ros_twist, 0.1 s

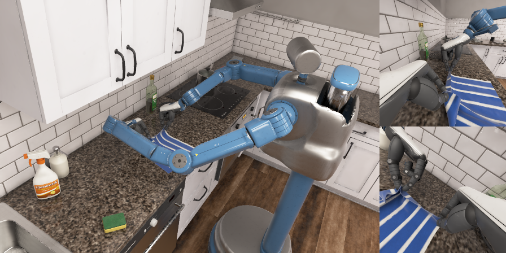R 748 136 976, 3 15 -99, 98 17 5, 0, tips 21 57 177, 24 74 179, 9 64 89, -14 61 80, -31 59 72. L 750 313 990, -51 -36 -79, -46 88 -10, 0, tips 22 -56 175, 23 -77 176, 9 -62 92, -14 -59 82, -31 -58 75. Camera -61 1424 2037, 36 -74 -56, -86 -50 11

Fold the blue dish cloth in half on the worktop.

right_twist: {linear: {x: 0.000, y: 0.000, z: 0.000}, angular: {x: 0.00, y: 0.00, z: 0.00}}
right_gripper: {position: 0.000}
right_thumb: {thumb_x: 0.000, thumb_y: 0.000, thumb_z: 0.000}
right_index: {index_x: 0.000, index_y: 0.000, index_z: 0.000}
right_middle: {middle_x: 0.000, middle_y: 0.000, middle_z: 0.000}
right_ring: {ring_x: 0.000, ring_y: 0.000, ring_z: 0.000}
right_little: {little_x: 0.000, little_y: 0.000, little_z: 0.000}
left_twist: {linear: {x: 0.015, y: 0.007, z: 0.003}, angular: {x: 0.00, y: 0.00, z: 0.00}}
left_gripper: {position: 0.028}
left_thumb: {thumb_x: 0.009, thumb_y: 0.033, thumb_z: 0.003}
left_index: {index_x: 0.006, index_y: -0.037, index_z: 0.002}
left_middle: {middle_x: 0.011, middle_y: 0.020, middle_z: -0.002}
left_ring: {ring_x: 0.003, ring_y: 0.015, ring_z: 0.004}
left_little: {little_x: 0.000, little_y: 0.000, little_z: 0.000}
